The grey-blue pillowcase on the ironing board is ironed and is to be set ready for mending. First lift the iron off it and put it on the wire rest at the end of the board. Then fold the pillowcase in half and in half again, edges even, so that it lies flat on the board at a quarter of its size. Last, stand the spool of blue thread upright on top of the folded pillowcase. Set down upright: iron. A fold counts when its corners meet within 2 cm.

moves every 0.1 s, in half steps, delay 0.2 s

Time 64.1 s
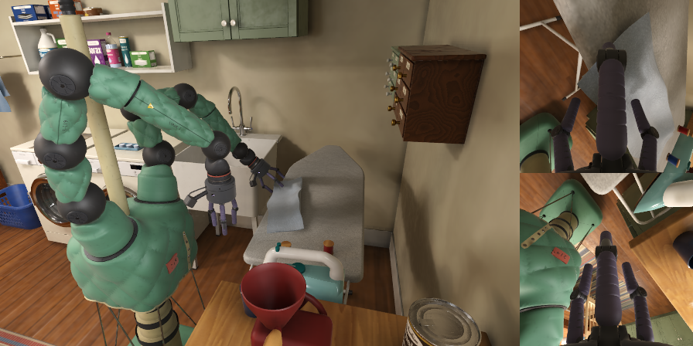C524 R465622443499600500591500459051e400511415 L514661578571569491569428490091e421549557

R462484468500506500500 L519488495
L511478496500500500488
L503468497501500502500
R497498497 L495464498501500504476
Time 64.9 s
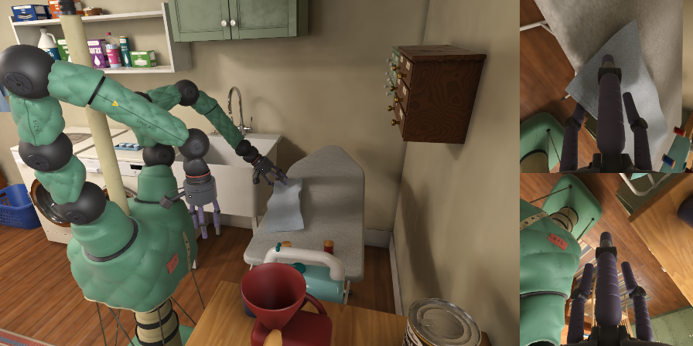C524 R455618434500600499589500454050e384509410 L517657577570571491570430490052e423546558

L489494500500500506478
L493500498
L497496499
hold
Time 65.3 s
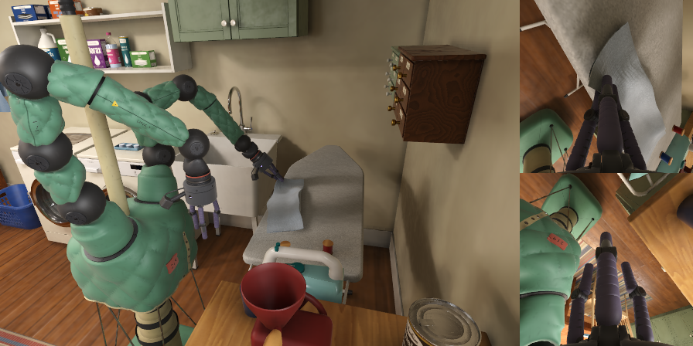C524 R456618434500600500589500454050e384509410 L516654577567573492573432489006e422542558

L499494498
L499496496
hold
hold
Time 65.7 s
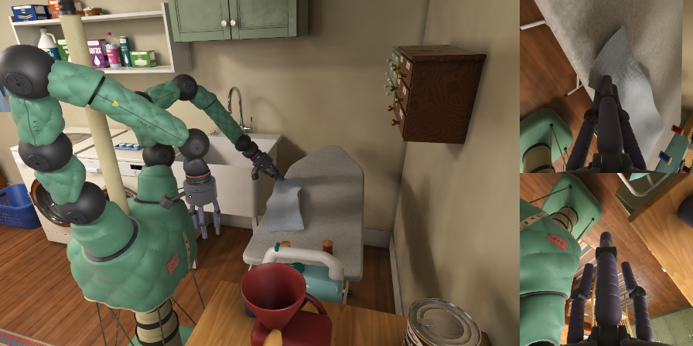C524 R456618434500600499589500454050e384509410 L516654577567573491573432490006e422541558

hold
hold
hold
hold
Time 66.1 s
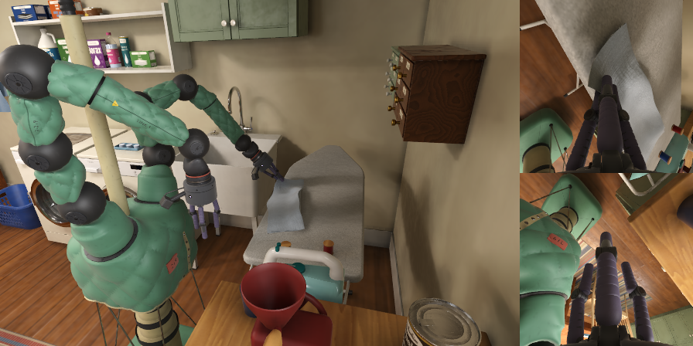C524 R456618434500600499589500454050e384509410 L516654577567573491573432490006e422541558

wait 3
L497486497507506497500
L497476493513514495500
L496464489522522491500
L495458487526528490500
L494456485530532488500
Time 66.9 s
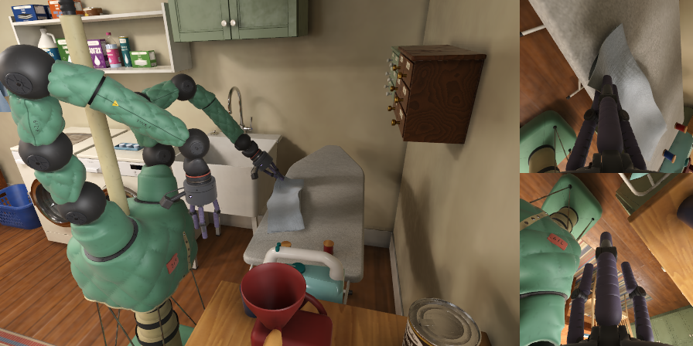C524 R456618434500600499589500454050e384509410 L516651577568573492571432483006e421541557

L496456484530532488500
L496460480531532490500
L496462478532532489500
L495464476533532491500
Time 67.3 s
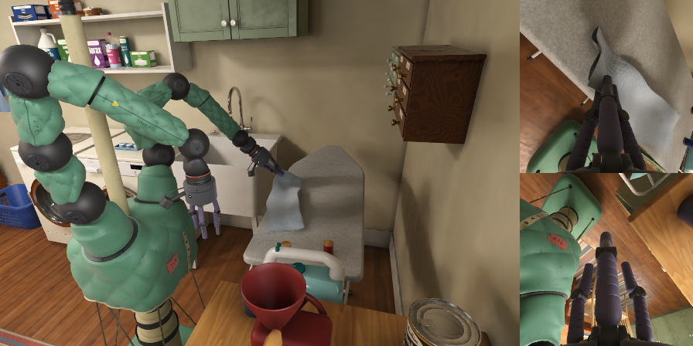C524 R456618434500600499589500454050e384509410 L516645574571570491561432459006e416539553

L496466474533532491500
L496468474533532491500
L497470471533532491500
L497474471533530491500e493498494
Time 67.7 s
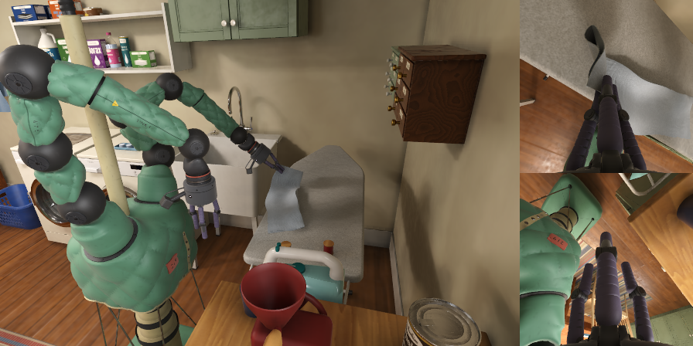C524 R456618434500600499589500454050e385509410 L516639570573568491548440436005e410538549

L497476471533530491500
L497480469534530493500
L497482469534530493500e497502497
L496484467534530493500e500498500
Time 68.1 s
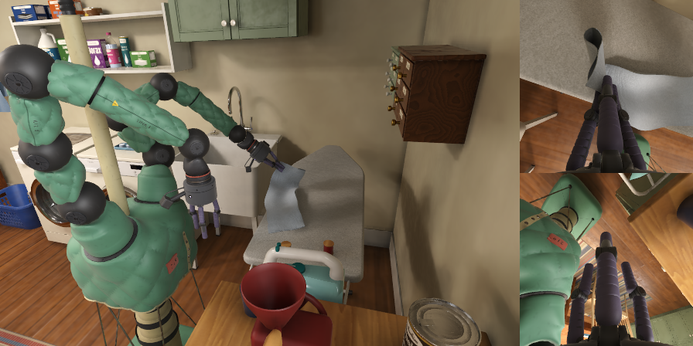C524 R456618434500600499589500454050e385508410 L516635566575566491531453417005e406538546

L496484467534530493500e503500501
L496488467534530493500e503500501
L498488467534530493500e503502501
L498492467534530493500e505504502
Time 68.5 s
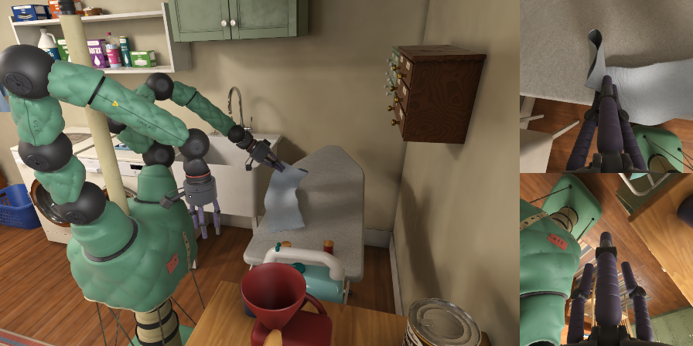C524 R456618434500600499589500454050e385508410 L516632560575565491514471405005e403537544

L498492467535530495500e505504502
L496494467535530495500e505504502
L497494465535530495500e508504503
L495498465535530495500e508504503
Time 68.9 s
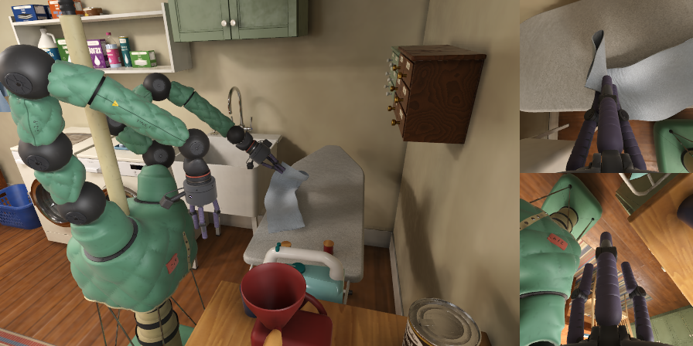C524 R456618434500600499589500454050e385509410 L516631555576565491496491400005e401538543

L497498465535530495500e507510502
L497500465535530497500e507510502
L497502465535530497500e509512501
L497500465535530497500e511510502
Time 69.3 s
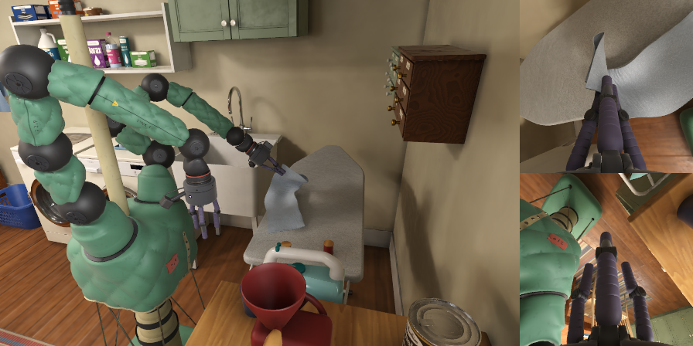C524 R456618434500600499589500454050e385508410 L516631549576565491478512403005e400538543

L497502465533530498500e512506504
L497502465533530498500e515506505
L497504465533530498500
L497504465533530498500
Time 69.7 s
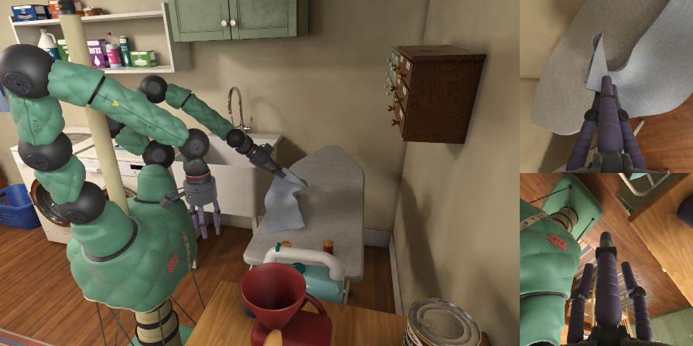C524 R456618434500600499589500454050e385508410 L516632543575566491461532413005e399539542

L495504465533530498500
L495504465534532500500
L494506464536532499500
L495506461534532500500
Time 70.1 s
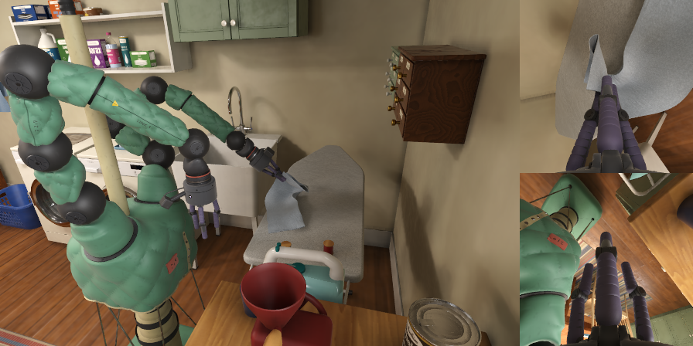C524 R456618434500600499589500454050e385508410 L516633537574567491447548430005e399540543

L495508455533532498500
L496506452532532498500
L495510448534532500500e549486509
L495510448532530500500e558478512
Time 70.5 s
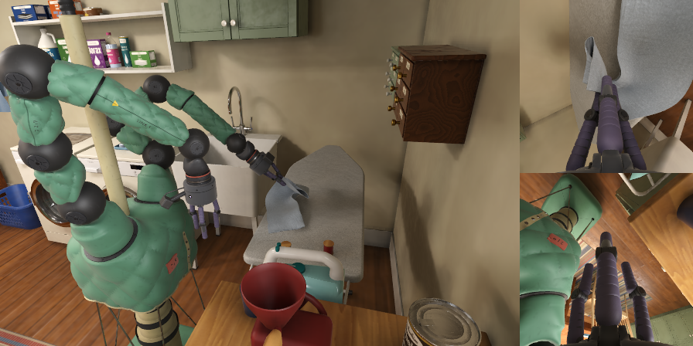C524 R456618434500600499589500454050e385508410 L516635531572569491436561453005e401539544

L493512443532530500500e561478508
L490516431528528500500
L487520417525524499500
L484522414519520499500
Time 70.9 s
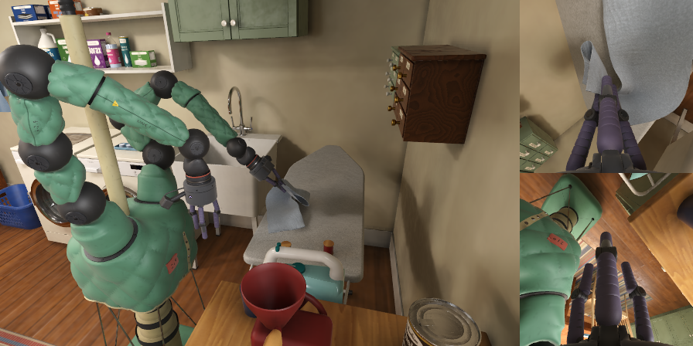C524 R456618434500600499589500454050e385509410 L515637521570571491429567478004e408536545

L482524421514514499500
L483520434
L482520443503504501500
L480520450500502500500
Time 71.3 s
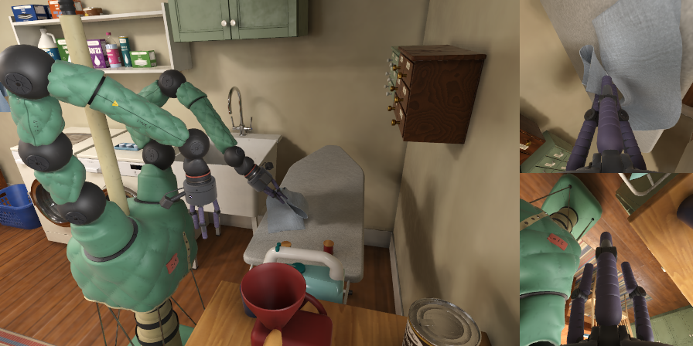C524 R456618434500600499589500454050e385508410 L513642508569572492428569494004e416535544

L478524450
L475526454
L472526457
L469526460
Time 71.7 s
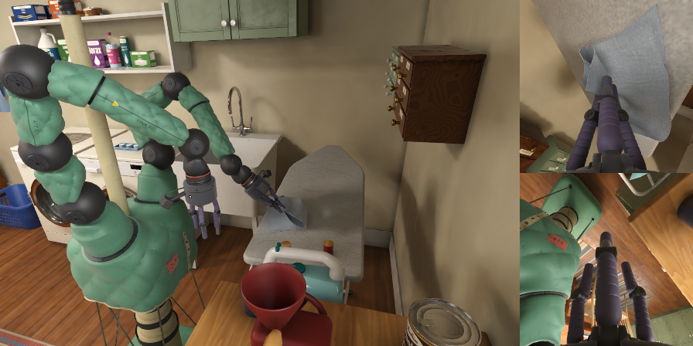C524 R456618434500600499589500454050e384508410 L511646499569572492428569495004e420537541

L469524465e529510480
L478516476
L487508488
hold
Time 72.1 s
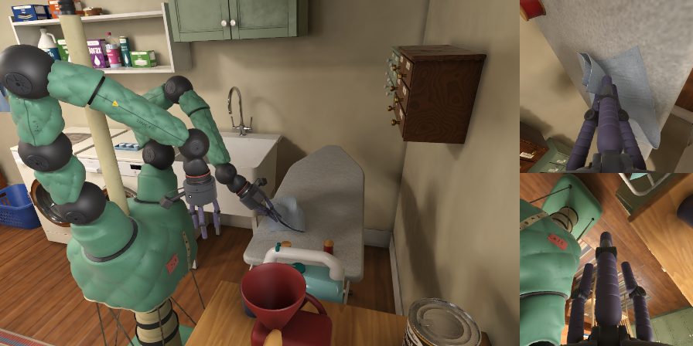C524 R455618434500600499589500454050e385508410 L506651492569572492428569495004e422540537

hold
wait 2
R518504512504502499497 L496502495
R540512532509504496492 L494506491
R569524555516506496500 L494512490
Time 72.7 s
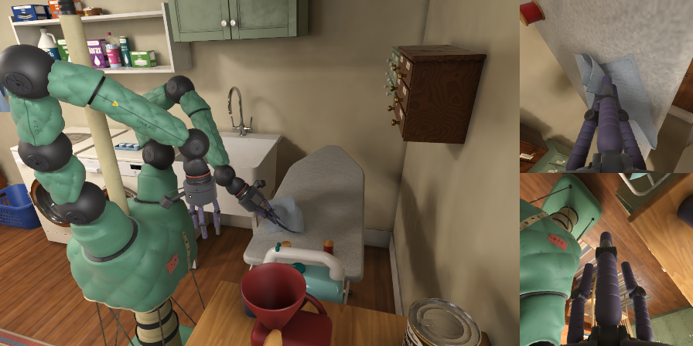C524 R456618434500600499589500454050e385508410 L505652491569572491428569495004e424540536

R585532570519506495488 L494510490
R594534577523508493500 L495506493
R598534580524508491495
R600534579524508491500
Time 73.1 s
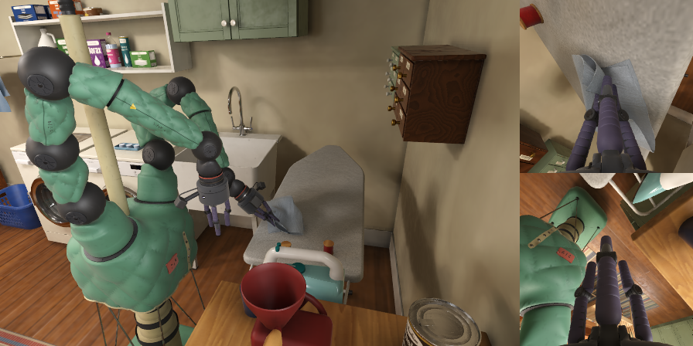C524 R466621442502600507587502451037e395510412 L505653490569572491428569495004e425541535

R600534581524508491495
R600536581524508491500
R600534581524508491495
R600534579524510491500
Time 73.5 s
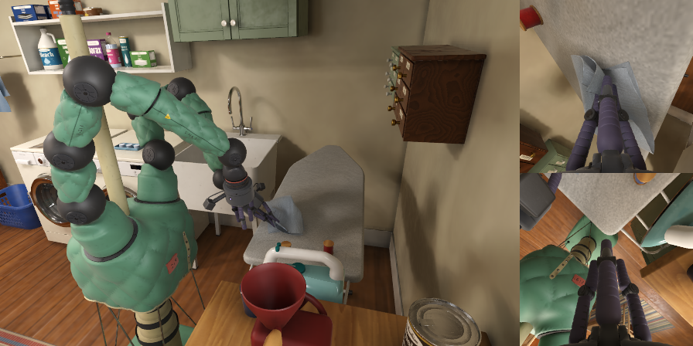C524 R483627456506598520585505448027e412516417 L505654490569572492428569495004e425541535

R600534579524510491495
R597538578524510491500
R592542576524508491500
R573548566518506491500
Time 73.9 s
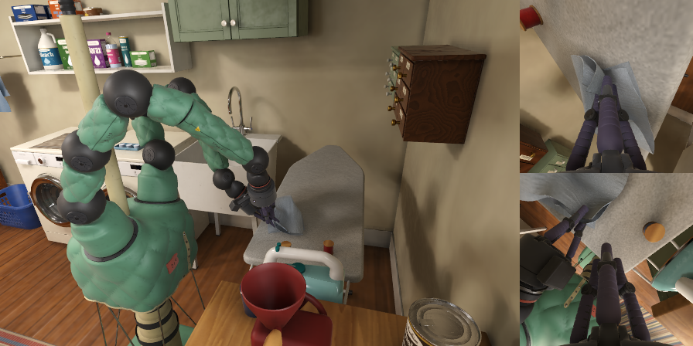C524 R501634470512594533582509444017e427524422 L505654490569572492428569495004e425541535

R552554555512504493500
R528562543
R512566532
R504558520 L497498497
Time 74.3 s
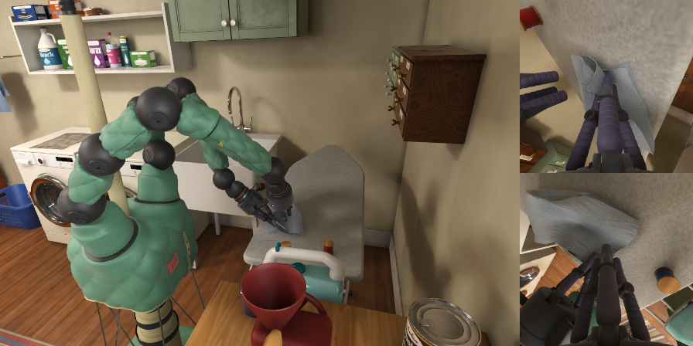C524 R515642483517589542581512442017e439534428 L505654490569572492428569495004e425541535

R500546511 L497498497501500502510
R500532504e530528510 L497496497501500502507
R496526501 L499492498500500500518e516498498
R496516500 L499490498
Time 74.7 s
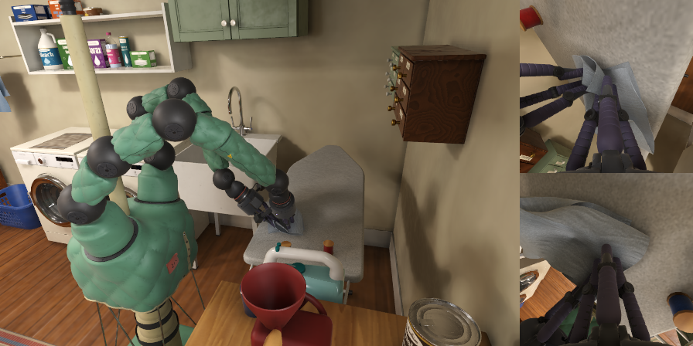C524 R517653487518589543581512442017e444541432 L505654490569572492428569495004e425541535

R496508500 L498488501500500500516
R496508500 L486490501
L471492503500500500513
L458494503
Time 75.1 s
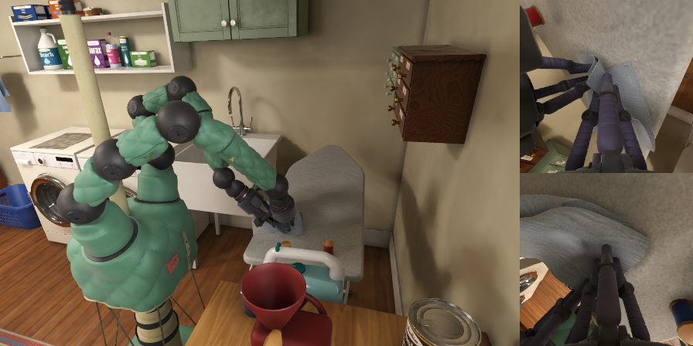C524 R517656487518588543580512442016e446542432 L505653490569572492428569495015e425540535

L455490505500500500507
L457480504
L461466505500500500516
L469442503
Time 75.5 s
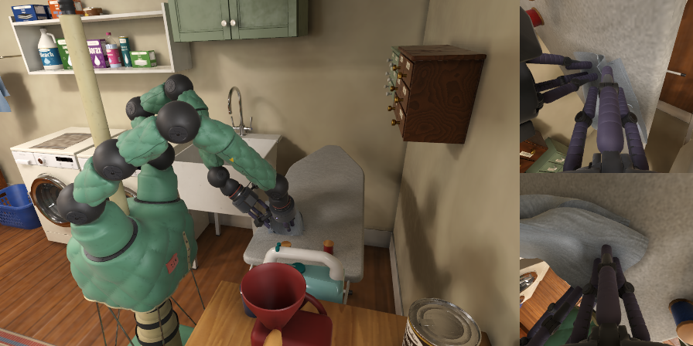C524 R517656487518589543580512442016e446542432 L499652491569572491428569495035e422538537

L477422502500500500517e464460529
L486418501
L489428500
L493454498
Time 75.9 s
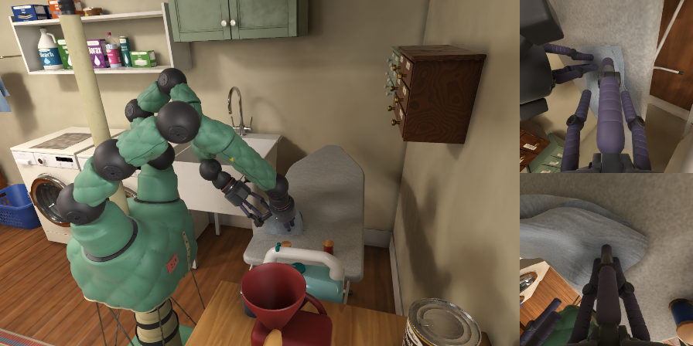C524 R517656487518589543580512442016e446542432 L493644492569572491428569495058e416533541

L497476497
hold
hold
L497498499
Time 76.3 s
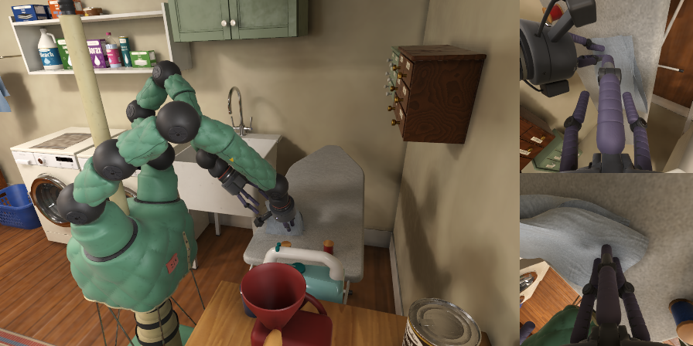C524 R517656487518589543580511442016e446542432 L492634492569572491428569495060e412527544

hold
hold
hold
L499498498
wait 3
L514498520506506500484
L532500543510510498463
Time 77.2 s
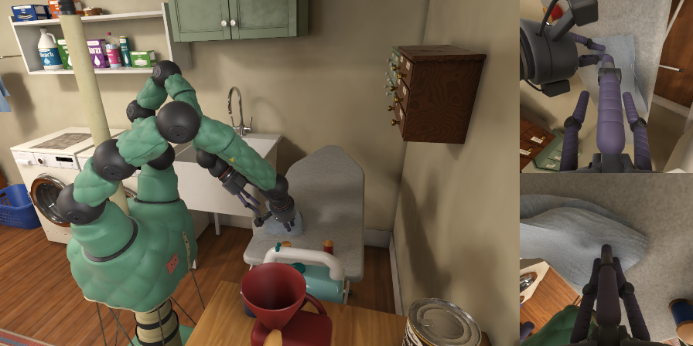C524 R517656487518589543580511442016e446542432 L493634492569572491428569495060e412527544

L549502565514516497500
L557506568514516497461
L562510564512514497500e522512502
L563516552508508499500e533520496
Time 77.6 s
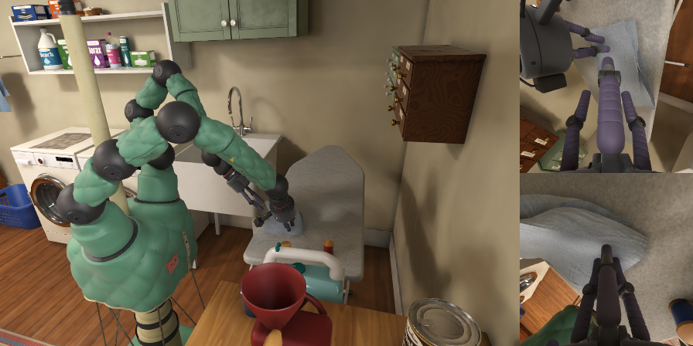C524 R517656487518589543580512442016e446542432 L497635498569572491428569501048e412527545

L561524541e542528492
L558528533e546532491
L546532523
L533530517
